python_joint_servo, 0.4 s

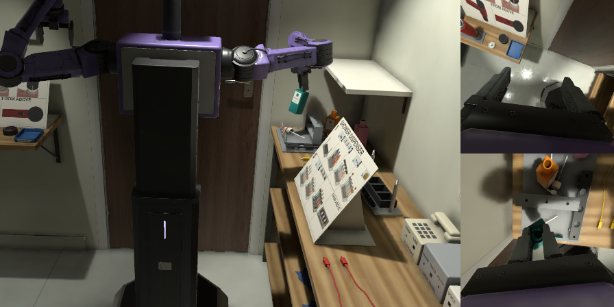R joints 123 77 52 89 -67 -99 -64, 505 -548 245, 8 -24 -97, -97 -26 -2, 22. L joints 106 124 126 138 -21 -137 -102, 258 449 450, 41 14 -90, 19 -98 -7, 94. Torso joints 825. Base. Camera -1540 -154 828, 91 -4 -41, -2 -100 5
right.servo_j([2.146, 1.345, 0.916, 1.553, -1.168, -1.731, -1.112])
right.gripper.move(0.022)
left.servo_j([1.847, 2.156, 2.200, 2.410, -0.364, -2.396, -1.784])
left.gripper.move(0.094)
torso.move(0.825)
base.move(0.000, 0.000, 0.000)

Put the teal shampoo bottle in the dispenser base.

right.servo_j([2.369, 1.687, 1.032, 1.770, -0.852, -2.338, -0.936])
right.gripper.move(0.000)
left.servo_j([1.848, 2.156, 2.199, 2.410, -0.365, -2.396, -1.784])
